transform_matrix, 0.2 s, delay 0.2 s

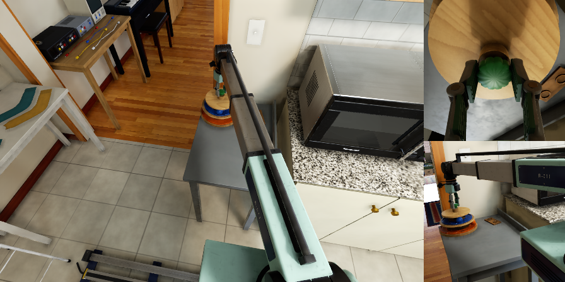R 914 278 160, 0 0 -100, 69 -72 0, 38. Camera 29 182 894, 59 10 -80, 17 -99 0
matrix: 0.721 0.693 0.001 0.914 0.693 -0.721 -0.003 0.278 -0.001 0.003 -1.000 0.160; gripper: 0.038

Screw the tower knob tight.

matrix: 0.719 0.695 0.001 0.913 0.695 -0.719 -0.003 0.278 -0.001 0.003 -1.000 0.162; gripper: 0.055
